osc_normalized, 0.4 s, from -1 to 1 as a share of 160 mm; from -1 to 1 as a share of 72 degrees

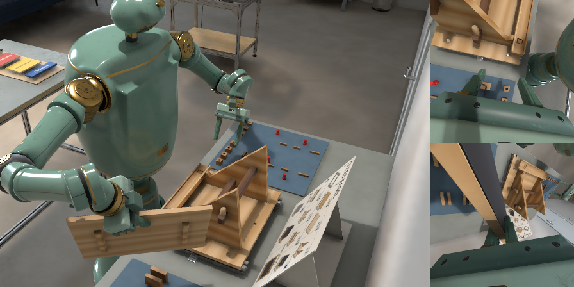R 429 -461 331, 15 59 -80, -57 71 42, 12. L 308 163 143, 4 -50 -87, -100 -8 0, 70. Base. Camera 914 -1027 1037, -40 72 -56, 87 49 2

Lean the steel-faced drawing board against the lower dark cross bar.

[-0.072, 0.098, 0.065, 0.030, 0.025, 0.124, 1.00, 0.000, 0.000, 0.000, 0.000, 0.000, 0.000, -0.28, 0.000, 0.000, 0.000]
